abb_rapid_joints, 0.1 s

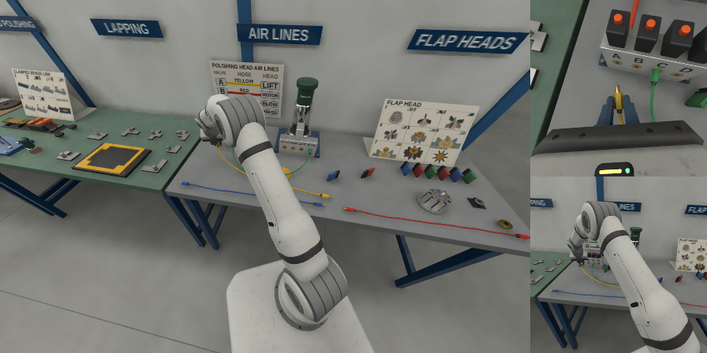R joints -17 46 75 -21 34 40, 787 179 95, 47 -7 -88, -14 -99 0, 16. Torso joints 495. Base. Head -15 48. Camera 0 130 665, 65 -17 -74, -25 -97 0
MoveAbsJ [-17.3,46.4,75.1,-21.2,34.2,40.4], vmax, fine, tool0;
g_MoveTo 16.4;
Set_torso [495.0];
Set_base [0.0,0.0,0.0];
Set_head [-14.7,48.0];

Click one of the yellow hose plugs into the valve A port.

MoveAbsJ [-18.1,52.2,64.8,-24.4,42.0,50.9], vmax, fine, tool0;
g_MoveTo 0.4;
